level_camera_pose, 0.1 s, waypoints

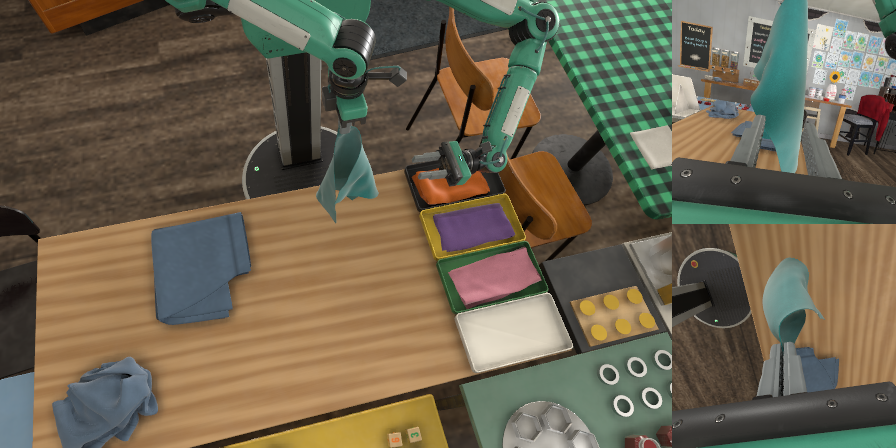R 43 775 569, 0 100 0, 25 0 -97, 2. L 252 1009 617, -96 -17 -24, -24 0 97, 40. Base. Camera 1293, 3 91 41, 100 -3 0
R511694392500600500525500403002 L563752404404483476476500597040 B500500500

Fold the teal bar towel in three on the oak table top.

R511694392500600500525500403003 B499501500
